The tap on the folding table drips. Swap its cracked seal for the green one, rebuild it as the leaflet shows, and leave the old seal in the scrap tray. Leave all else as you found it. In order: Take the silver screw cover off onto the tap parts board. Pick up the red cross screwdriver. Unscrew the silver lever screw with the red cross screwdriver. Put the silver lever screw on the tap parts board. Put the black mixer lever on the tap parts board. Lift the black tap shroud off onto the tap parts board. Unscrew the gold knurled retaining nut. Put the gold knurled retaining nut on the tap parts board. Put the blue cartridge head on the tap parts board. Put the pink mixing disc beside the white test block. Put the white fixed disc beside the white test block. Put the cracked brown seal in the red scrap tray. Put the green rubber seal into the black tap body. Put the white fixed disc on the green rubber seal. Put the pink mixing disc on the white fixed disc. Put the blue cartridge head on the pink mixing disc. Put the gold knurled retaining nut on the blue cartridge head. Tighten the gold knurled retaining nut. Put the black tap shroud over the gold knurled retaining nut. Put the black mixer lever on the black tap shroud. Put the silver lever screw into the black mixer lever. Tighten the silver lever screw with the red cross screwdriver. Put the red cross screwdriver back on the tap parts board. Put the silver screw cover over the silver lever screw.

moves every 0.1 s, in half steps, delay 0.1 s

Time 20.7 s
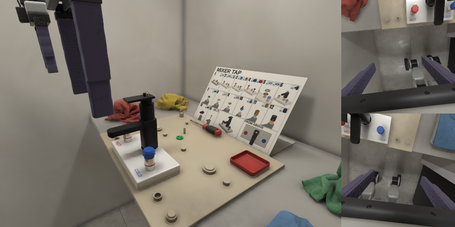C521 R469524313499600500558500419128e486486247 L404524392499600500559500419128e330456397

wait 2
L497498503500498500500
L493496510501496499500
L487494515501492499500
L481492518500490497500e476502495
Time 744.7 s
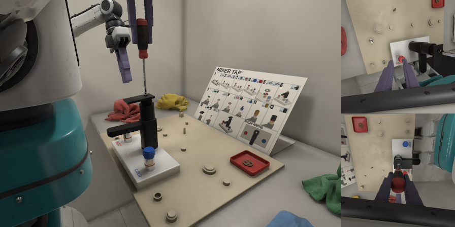C521 R479503383499600502406500466029e505446312 L457539416517594471551467420024e376497449

R499508501499554499500
R499508501499552499500
R499508501499552499500
R500510500500552500500
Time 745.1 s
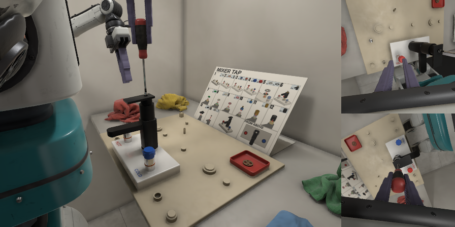C521 R479503383500600501400500505029e502444311 L457539416517594471551467421024e376497449

R500508500500552500500
R500508500500554500500
R500510500500554500500
R500510500500552500500
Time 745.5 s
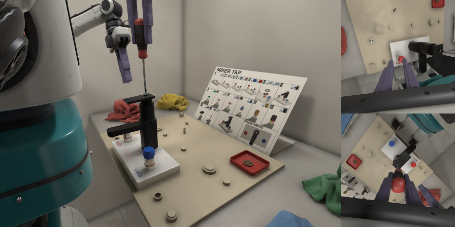C521 R479503383501600502410500544029e500441310 L457539416517594471551467420024e376497449

R499508501499552499500
R501508504497552500500
R500508500500554500500
R500510500500554500500
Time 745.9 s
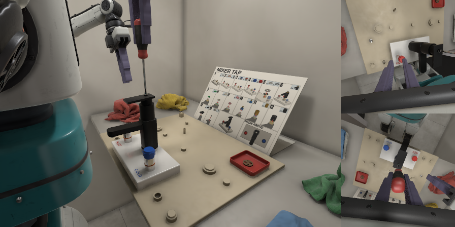C521 R479503383501600500434500575029e496439309 L457539416517594471551467421024e376497449

R501504499500538500500
R500498500500514500500
R500498500500498500500
R500498500500492500500
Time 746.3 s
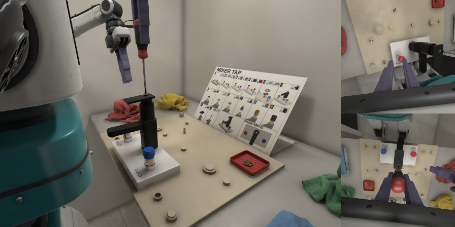C521 R480503383501600501452500588029e494437308 L457539416517594471551467421024e376497449

R500496500500492500500
hold
R500496500
R500496500
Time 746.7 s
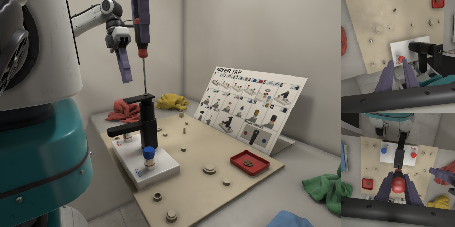C521 R480503383501600501448500585029e494438309 L457539416517594471551467421024e376497449

R500496500
hold
hold
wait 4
R501500501500494500500
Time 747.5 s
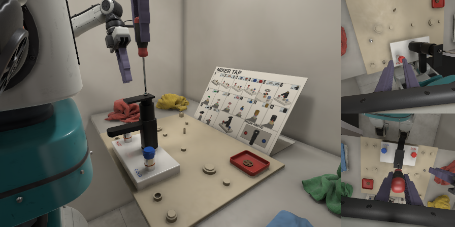C521 R480502383501600501448500585029e494438309 L457539416517594471551467420024e376497449

R501500501500464500500
R500500500500432500500
R500498500500420500500
R500498500500418500500
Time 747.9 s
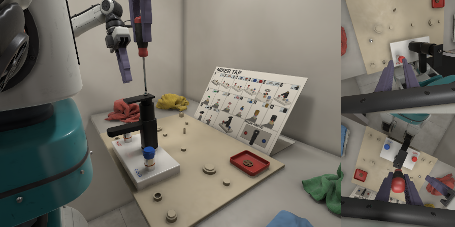C521 R480502383501600501422500562029e497440309 L457539416517594471551467421024e376497449

R499500501500418500500
R499500499500418500500e520516506
R499500499500416500500e518516505
R499500499500416500500e518518507
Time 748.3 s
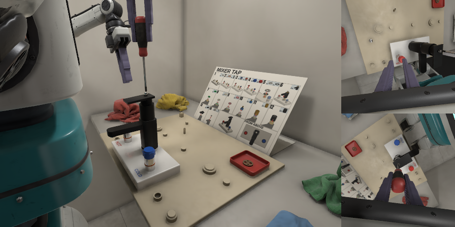C521 R479502383500600501400500503029e502444311 L457539416517594471551467421024e376497448

R500500500500418500500e518520510
R500500500500418500500e518522510
R500500503499416501500e517522512
R501500501499416501500e514520512
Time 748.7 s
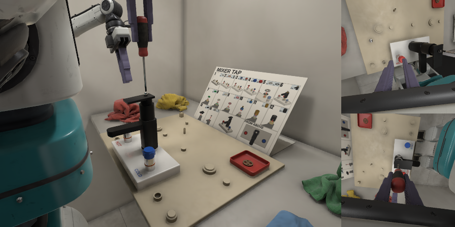C521 R479502383499600501418500443029e506448313 L457539416517594471551467421024e376497448

R499500499500418500500
R500500500500418500500
R500500500500416500500
R500500500500416500500
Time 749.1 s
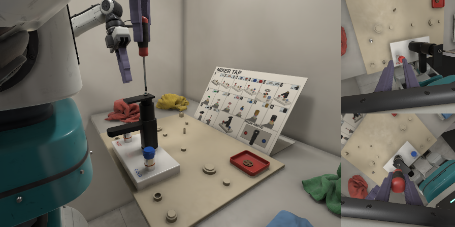C521 R480502382499600501468500405029e509453316 L457539416517594471551467420024e376497448

R500500500500418500500
R500500497500418500500e499500501
R500500497500416500500e494494497
R500498500500422500500e493490496
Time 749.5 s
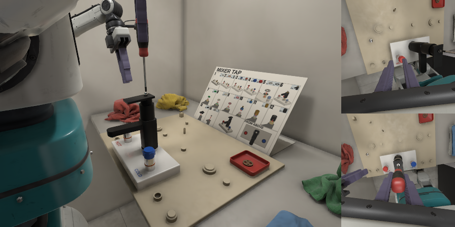C521 R480502382498600500531500405029e511456317 L457539416517594471551467421024e376497448

R500498500500452500500e494490497
Re497494497
R500500500500498500500
hold
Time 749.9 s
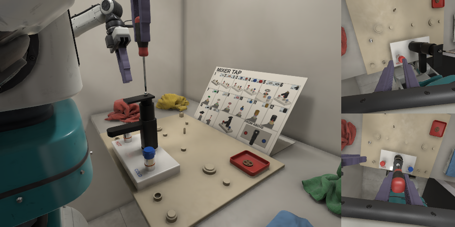C521 R480502382498600499558500418029e510454316 L457539416517594471551467420024e376497449

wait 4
R499500501
hold
hold
hold
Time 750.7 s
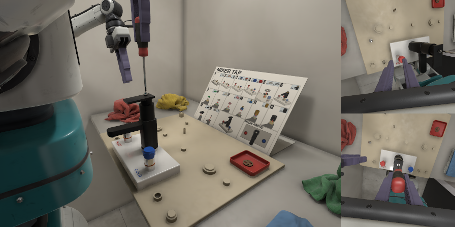C521 R480502382498600499558500418029e510454317 L457539416517594471551467421024e376497449

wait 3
R499500499
R499504499
R500504500
R503504500
R500506500
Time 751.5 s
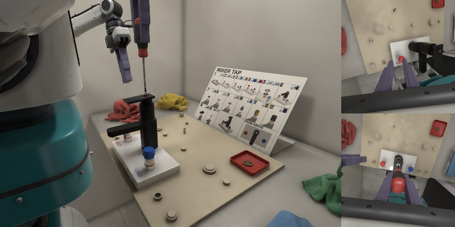C521 R480503382498600499558500418029e510455317 L457539416517594471551467421024e376497449

R500506500
R500506500
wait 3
R500504500
hold
hold
R500506500
R500508500
hold
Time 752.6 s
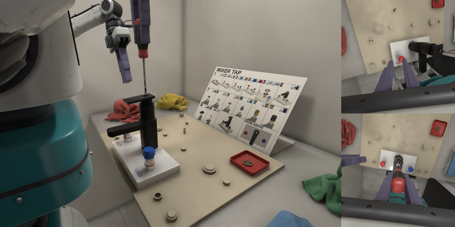C521 R480503382498600499558500418029e510455317 L457539416517594471551467421024e376497449

R500508500500510500500
R500508500500532500500
R500508500500548500500
R500508500500552500500
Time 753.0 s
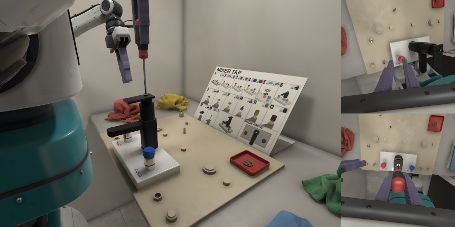C521 R480503382498600500544501410029e510454316 L457539416517594471551467420024e376497449

R497508503499552499500
R497508503499552499500
R500508500500552500500
R500508500500554500500
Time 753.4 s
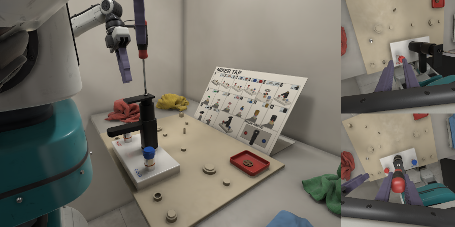C521 R479503382499600500506500400029e509452315 L457539416517594471551467421024e376497448

R503508503499554501500
R503508503499552501500
R500508500500552500500
R499508499501552499500
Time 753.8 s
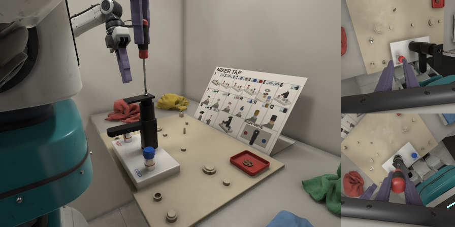C521 R479503382498600500466500406029e507450314 L457539416517594471551467421024e376497449

R500508500500552500500
R500510500500554500500
R499508501499554499500
R500508500500552500500
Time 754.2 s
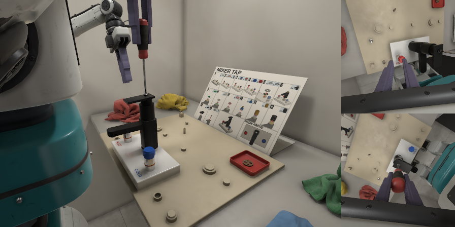C521 R479503382499600502432500427029e506447312 L457539416517594471551467420024e376497449

R500508500500552500500
R500508500500552500500
R500508500500552500500
R503508503499554501500
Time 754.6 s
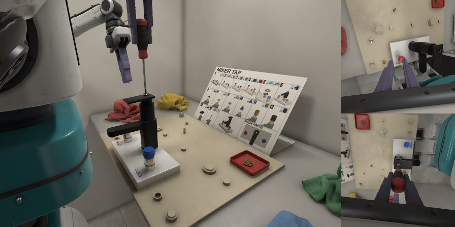C521 R479503382500600502409500459029e503445311 L457539416517594471551467420024e376497449

R501510501499554501500
R499508501499552499500
R499508501499552499500
R500510500500552500500
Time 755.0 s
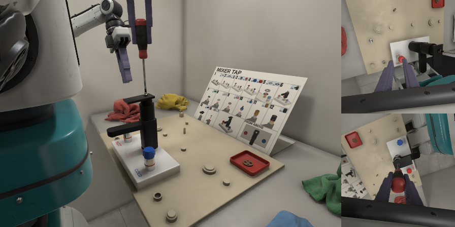C521 R479503383500600501400500498029e501442310 L457539416517594471551467420024e376497449

R500508500500552500500
R500508500500552500500
R500510500500554500500
R500510500500554500500
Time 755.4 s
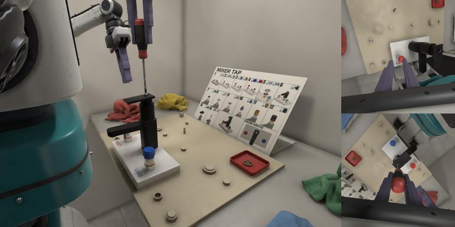C521 R479503383500600502407500537029e498440309 L457539416517594471551467420024e376497449

R499508501499552499500
R499508501499552499500
R500508500500552500500
R500510500500552500500
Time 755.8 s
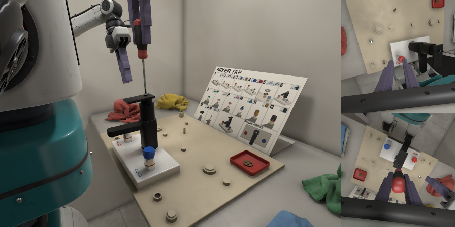C521 R479504383501600501429500571029e494438309 L457539416517594471551467421024e376497449

R500504500500540500500
R500498500500514500500
R500498500500496500500
R500498500500492500500
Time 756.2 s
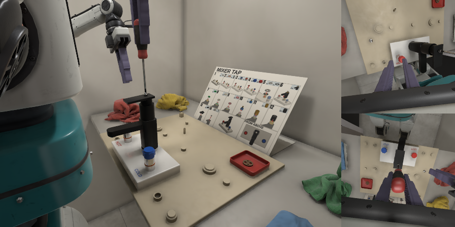C521 R479503383501600501445500584029e491436308 L457539416517594471551467421024e376497449

R500496500500494500500
R500494500
R500494500
R500496500
